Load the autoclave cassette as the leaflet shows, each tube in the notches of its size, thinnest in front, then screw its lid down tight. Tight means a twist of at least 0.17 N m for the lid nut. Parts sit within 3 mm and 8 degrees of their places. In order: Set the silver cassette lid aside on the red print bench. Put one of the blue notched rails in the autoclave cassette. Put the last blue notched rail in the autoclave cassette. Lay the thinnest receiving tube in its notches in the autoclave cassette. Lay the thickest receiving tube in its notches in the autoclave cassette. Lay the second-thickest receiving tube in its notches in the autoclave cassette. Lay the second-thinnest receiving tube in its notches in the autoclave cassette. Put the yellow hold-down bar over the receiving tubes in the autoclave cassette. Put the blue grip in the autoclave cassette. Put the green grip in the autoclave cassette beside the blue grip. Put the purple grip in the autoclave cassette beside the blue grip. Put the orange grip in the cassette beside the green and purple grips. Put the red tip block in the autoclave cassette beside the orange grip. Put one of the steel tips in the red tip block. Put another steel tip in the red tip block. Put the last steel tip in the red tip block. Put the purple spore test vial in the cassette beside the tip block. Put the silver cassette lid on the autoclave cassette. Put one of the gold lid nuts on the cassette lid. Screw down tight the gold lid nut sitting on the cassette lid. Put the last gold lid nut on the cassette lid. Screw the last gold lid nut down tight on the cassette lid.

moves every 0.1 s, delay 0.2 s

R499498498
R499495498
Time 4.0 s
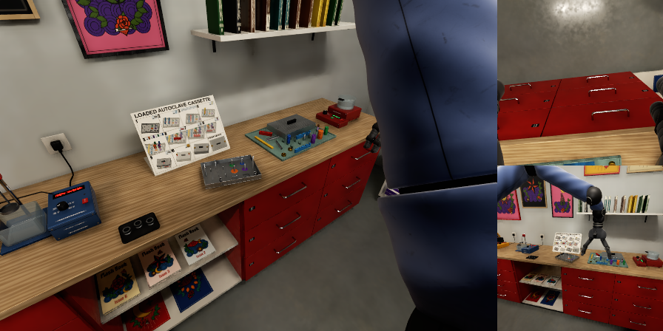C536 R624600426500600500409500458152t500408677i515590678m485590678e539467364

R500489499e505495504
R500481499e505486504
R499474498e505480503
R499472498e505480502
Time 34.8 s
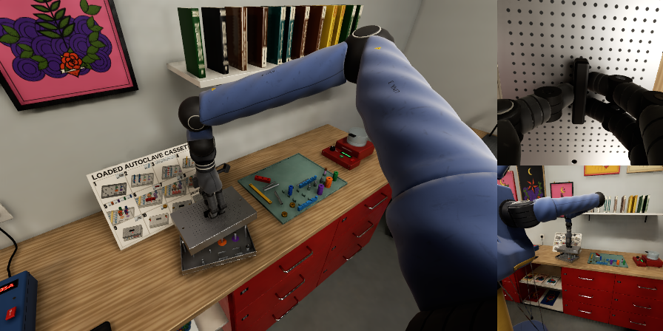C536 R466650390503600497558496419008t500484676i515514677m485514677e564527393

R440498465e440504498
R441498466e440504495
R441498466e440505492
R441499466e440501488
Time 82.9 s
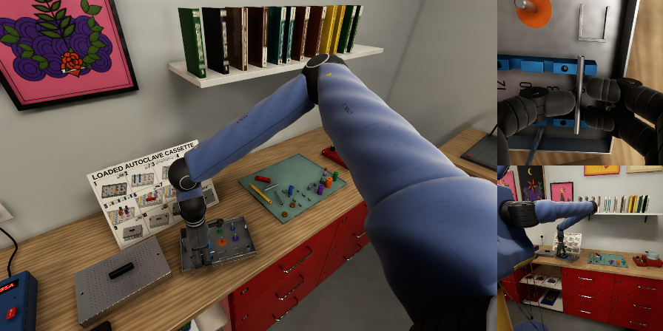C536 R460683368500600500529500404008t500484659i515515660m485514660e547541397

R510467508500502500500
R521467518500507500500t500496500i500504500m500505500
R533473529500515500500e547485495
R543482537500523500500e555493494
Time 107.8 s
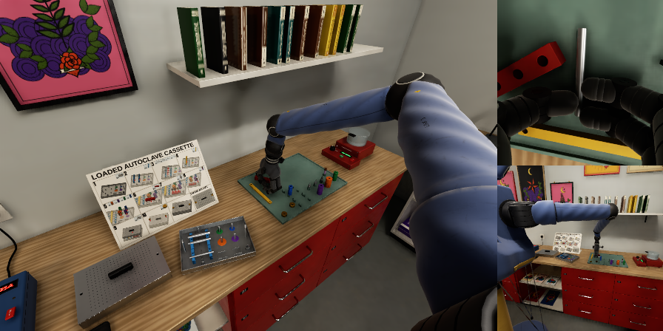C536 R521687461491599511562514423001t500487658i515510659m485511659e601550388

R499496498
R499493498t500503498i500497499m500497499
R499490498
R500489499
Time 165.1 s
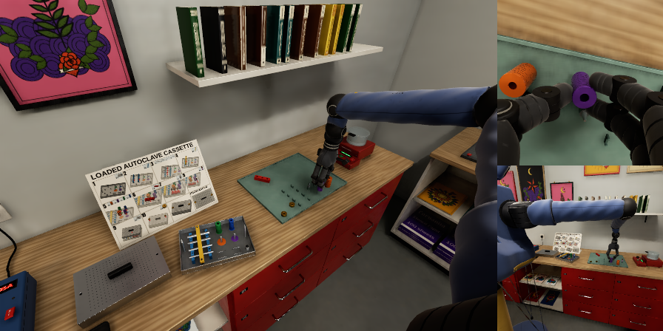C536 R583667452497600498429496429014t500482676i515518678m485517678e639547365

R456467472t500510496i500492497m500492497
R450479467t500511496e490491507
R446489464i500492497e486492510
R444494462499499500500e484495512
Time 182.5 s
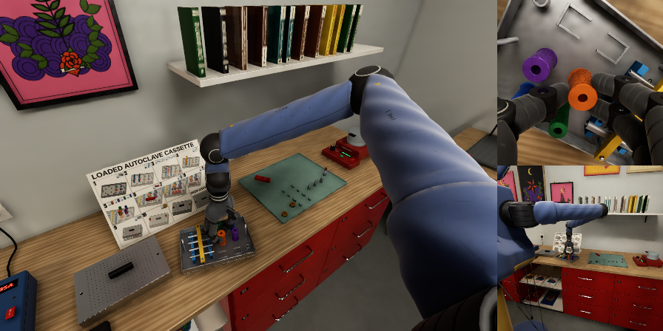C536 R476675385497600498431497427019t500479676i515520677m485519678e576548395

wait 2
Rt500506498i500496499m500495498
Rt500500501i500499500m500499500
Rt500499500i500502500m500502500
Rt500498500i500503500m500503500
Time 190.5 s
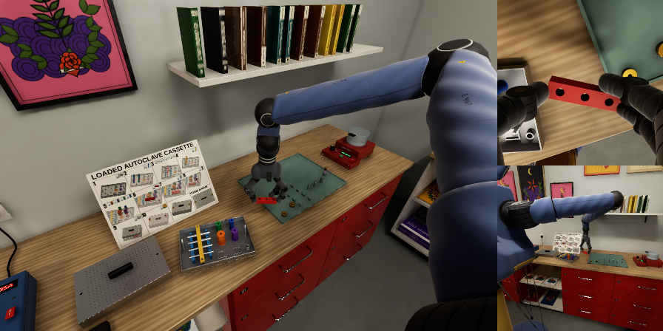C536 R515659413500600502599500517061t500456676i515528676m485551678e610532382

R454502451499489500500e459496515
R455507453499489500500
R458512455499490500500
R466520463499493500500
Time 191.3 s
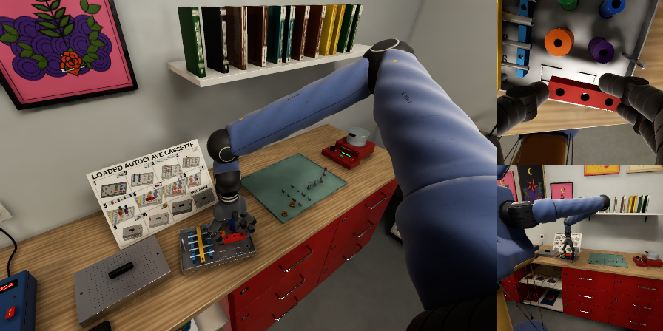C536 R485668376501600500590499543061t500456676i515528676m485551678e579534393

R499512497
R499505498
hold
hold
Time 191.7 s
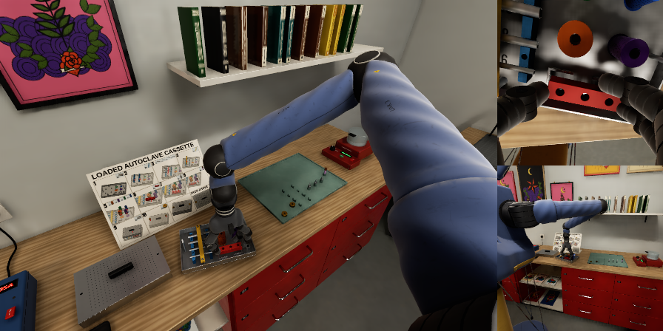C536 R483677373500600500590499544061t500456676i515528676m485551678e575539394

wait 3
R500499499
hold
R500499499
hold
hold
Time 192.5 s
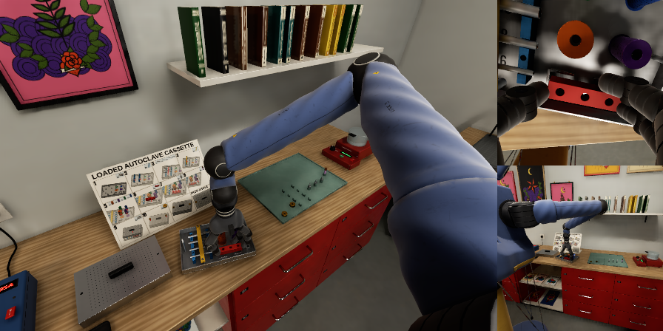C536 R483678373500600500590500544061t500456676i515528676m485551678e575540395

R498500499500500499500
R496501498499499497500
R496502498
R497503498
R500503498
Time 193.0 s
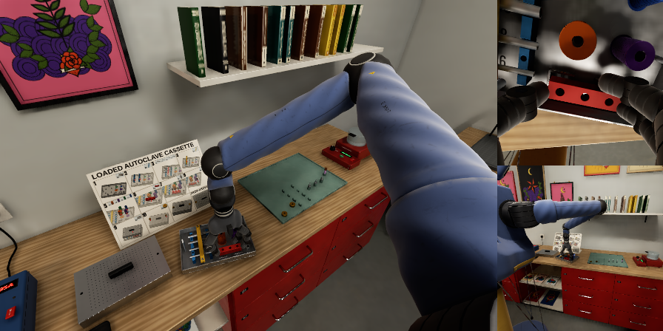C536 R482678373502600499589498545061t500456676i515528676m485551678e572540395

R500502498
R500500498500500500500
R499500498
R498500499
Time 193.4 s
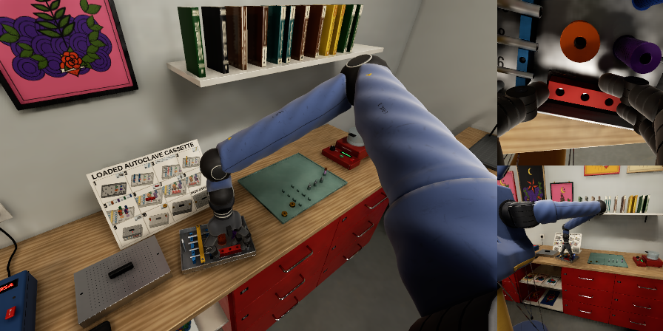C536 R482680373503600499589498545061t500456676i515528676m485551678e571541395

R498501499
R499501499
hold
hold
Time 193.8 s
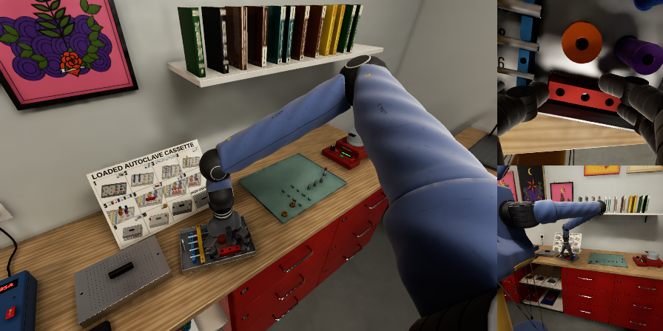C536 R482680373503600499589498545061t500457676i515528676m485552678e571542395

hold
R499501498502500500500
hold
R500503498
hold
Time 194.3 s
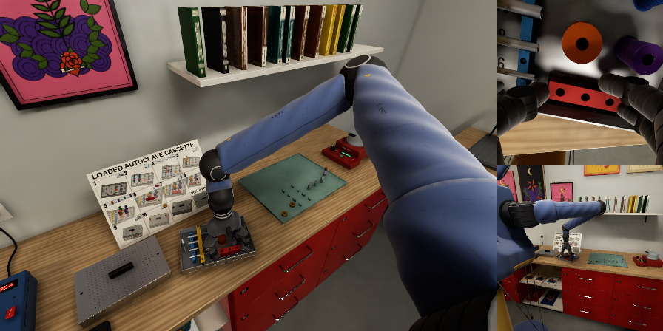C536 R482680373503600500589498545061t500457676i515528676m485552678e570542396

R500503498
hold
hold
R500502498
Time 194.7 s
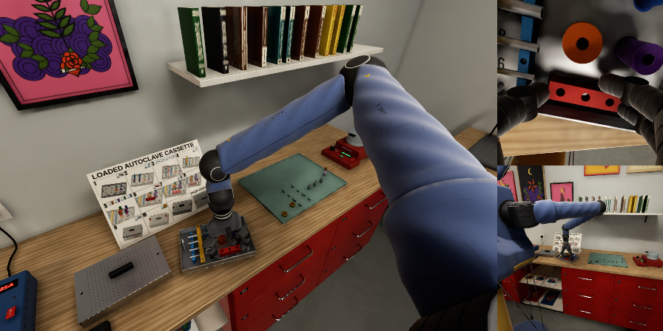C536 R482681373503600500589498545061t500457676i515528676m485552678e570542396

R500500498501500500500
R500499498502500501500
R500499498503500501500
R500499498504500501500
R500499498505500501500
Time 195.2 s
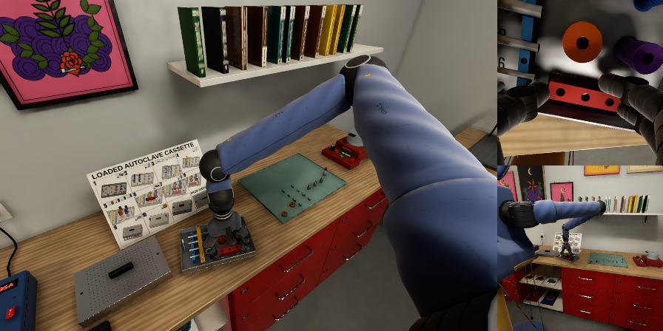C536 R482680373502600501589498545061t500457676i515528676m485552678e571542395

R500499498
hold
hold
hold
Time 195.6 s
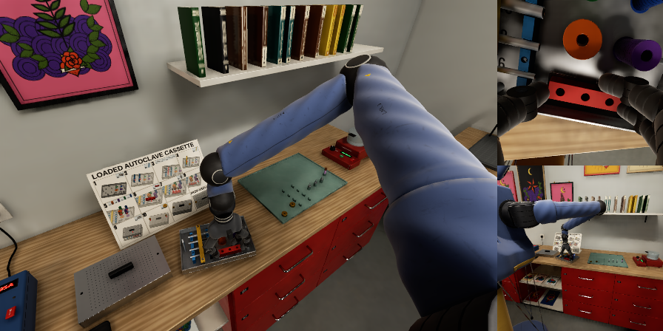C536 R482680373501600506589497545061t500457676i515528676m485552678e571541396

R499499499
R499500499499500500500
R499501499498500500500
R500500500498500499500
R500500500498500499500
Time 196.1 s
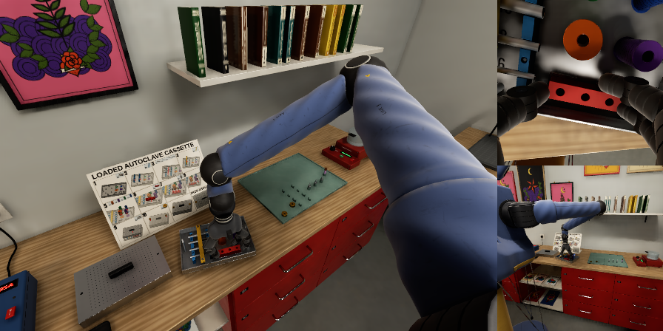C536 R482681373501600505589497545061t500457676i515528676m485552678e571542395

hold
R499500499499500500500
hold
hold
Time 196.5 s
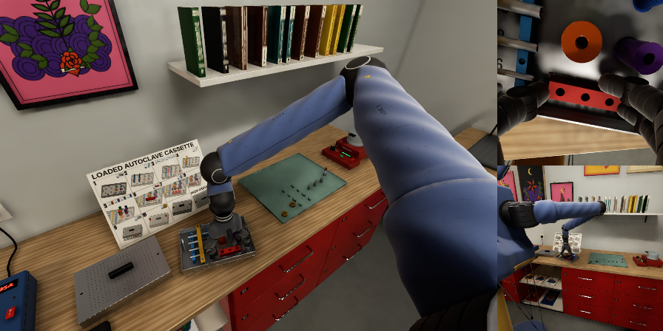C536 R482681373501600503589497545061t500457676i515528676m485552678e571542395

hold
Rt500509499m500486499
Rt500501500m500499500
R500498498t500499500i500502500m500501500
Rt500497500i500503500m500502500
Rt500496500i500505500m500503500
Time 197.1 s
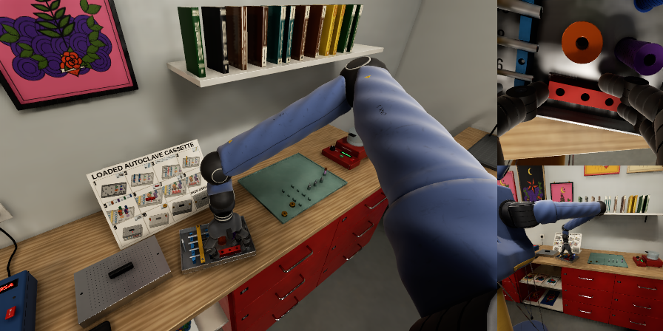C536 R482681373501600502589498545062t500456676i515528676m485553678e571542395

Rt500493500i500512501m500506500
Rt500492500i500518502m500506500
Rt500491501i500516502m500507500
Rt500490501m500508500
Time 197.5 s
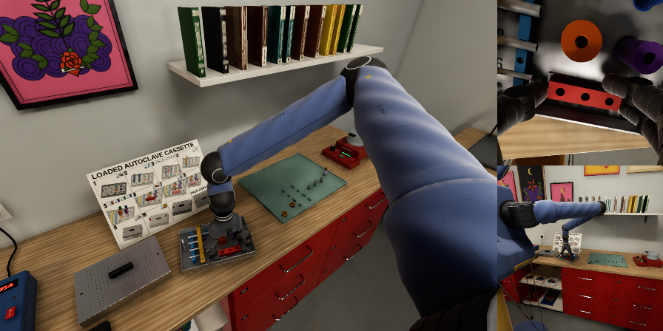C536 R482681373501600502589498545068t500454676i515534676m485555678e571542395

Rt500489500m500509499
Rt500488500i500502500m500510499
Rt500487500m500511499
Rt500486500m500513499
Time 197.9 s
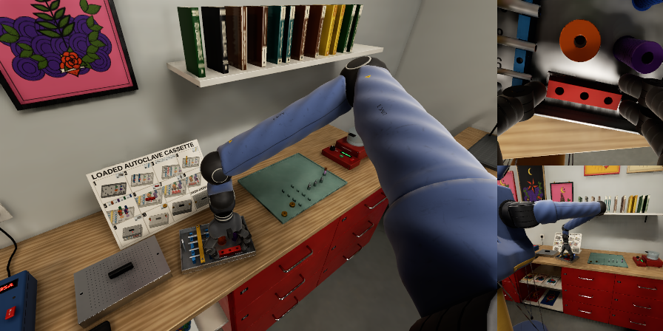C536 R482681373502600503589497545077t500453676i515550678m485555678e571542395

Rt500485500m500514499
R497494498m500515499
R497486498t500484500m500516499
R498473500t500483499m500515499e509483497
R502460504m500503500e517474494
R513455512500501500500t500508500i500492500m500488501e529471490
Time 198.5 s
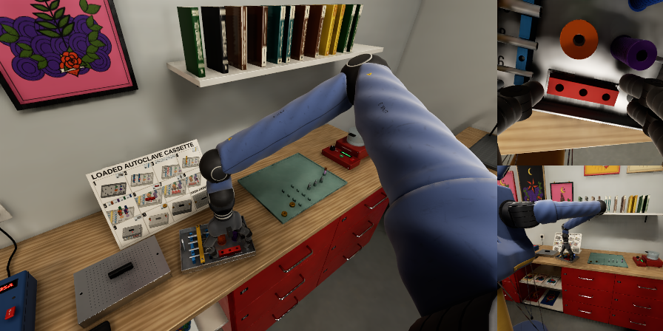C536 R482678373502600503589497545088t500448677i515550678m485567677e571541395

R527460523500503500500i500488500m500486501
R539471533499505500500t500513500i500488500m500487500
R546483539499507499500t500511500i500488500m500488500
R549493542500508499500t500511500i500488500m500488500e549502484
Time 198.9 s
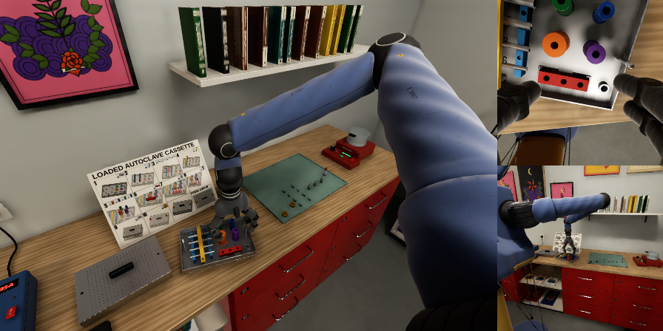C536 R490661381501600503590498543078t500449676i515542678m485558678e583530392

R548498543500508499500t500511500i500488500m500488500e544504484
R547499544500507499500t500512500i500488500m500488500e541505484
R547500544500507499500t500512500i500495500m500488500e535507485
R547499544501508499500t500512500i500495500m500488500e533506485
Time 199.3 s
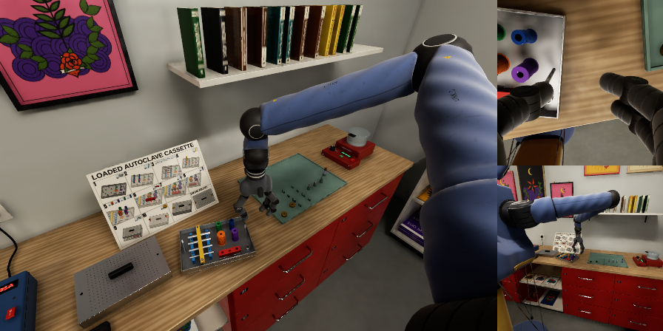C536 R509659398502600501595498533051t500462676i515527678m485544678e603530384

R548499543501508499500t500510500m500488500e529507486
R549499543501508499500t500505500m500488500e526507487
R549500544501508499500i500498500m500499500e521507489
R549500544501508498500t500507497i500494498m500496498e517506491
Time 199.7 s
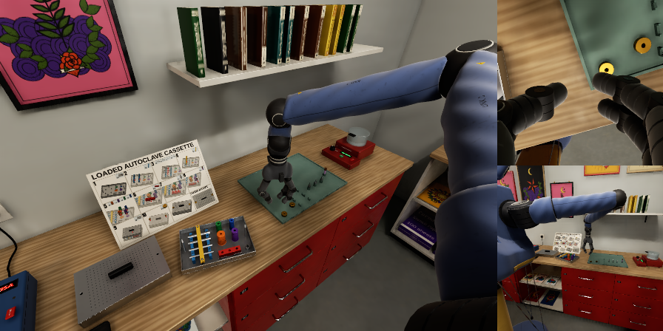C536 R530659417502600500598498522027t500476676i515521678m485529678e618532378

R549497544501508498500t500501500i500499500m500498500e513506493
R549498544501508499500t500505499i500496499m500494499e510506495
R549501544501507499500t500509497i500493498m500491498e505506498
R544506540501506499500t500498501i500502501m500501501
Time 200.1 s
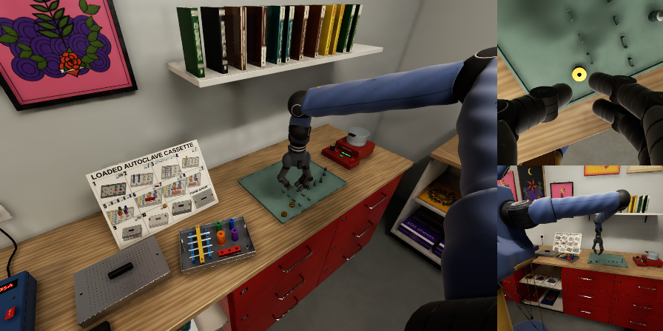C536 R550660436503600500599497510019t500480675i515518677m485524677e626534373

R538511535501505499500i500505501m500500501
R530516527501503499500
R521518518t500497501
R512517510e496516505
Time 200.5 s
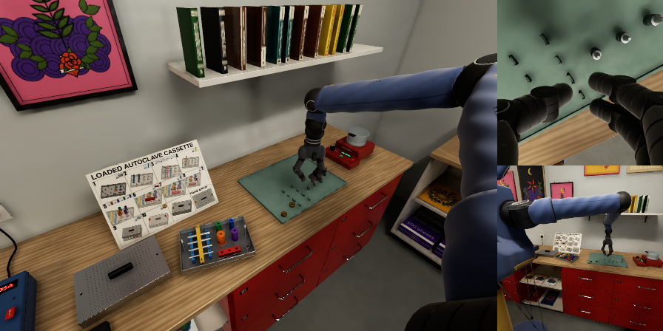C536 R568664453503600499600497502018t500480676i515519678m485522678e627537373

R505514504e499517503
R502508500e500514502
R500502499
hold
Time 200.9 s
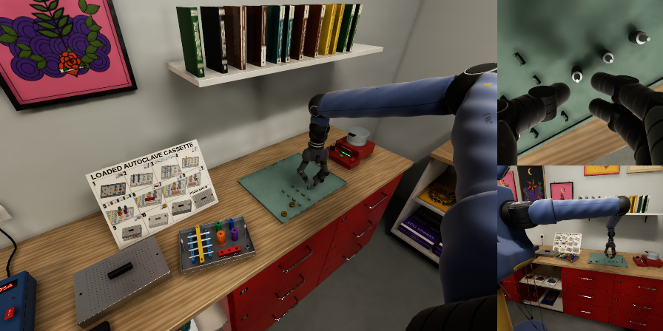C536 R573671457504600500600496502020t500478677i515520678m485521678e627542374

hold
hold
hold
R498507498
R497515497
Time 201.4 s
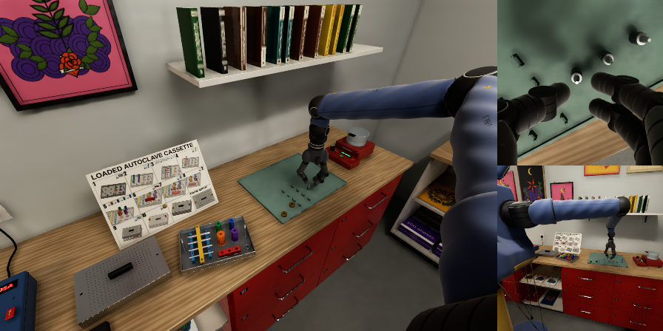C536 R573671458504600500600496502020t500478677i515520678m485521678e627543374

R497518497
R498515498
R499510499501501500500
R500507498
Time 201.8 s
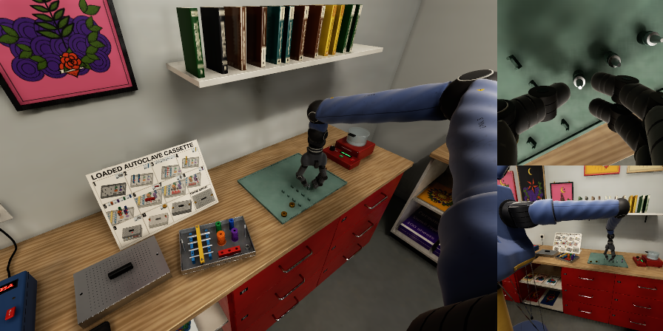C536 R572677457504600500600496502020t500478677i515520678m485521678e626546375

R500503498
hold
hold
Rt500504500i500497500m500497500
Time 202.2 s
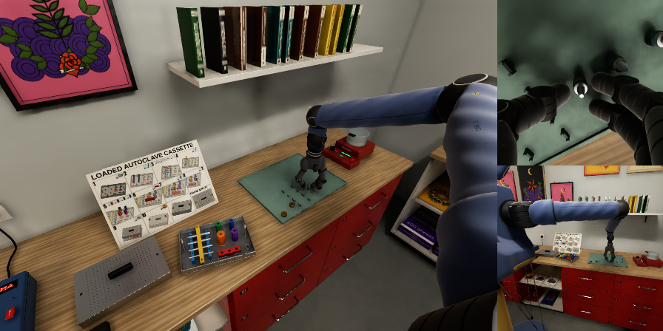C536 R572681457504600500600496501020t500478677i515520678m485521678e625548376

Rt500505500i500496500m500496500
Rt500505500i500496500
Rt500505500i500496500m500496500
Rt500505500i500496500m500496500
Rt500501500i500496500m500496500
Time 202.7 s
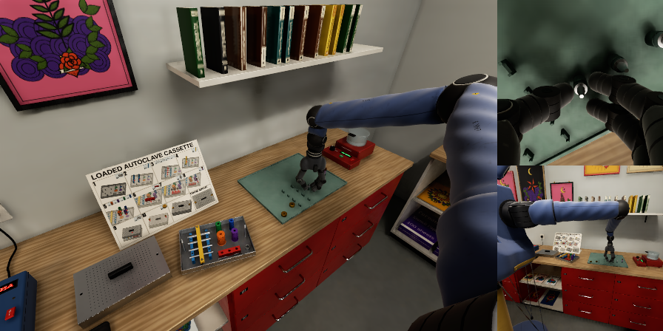C536 R572681457504600500600496501012t500483677i515517678m485518678e625548376

Rt500499499i500501500m500496500
Ri500501500m500496501
Rm500496501
Rm500495500
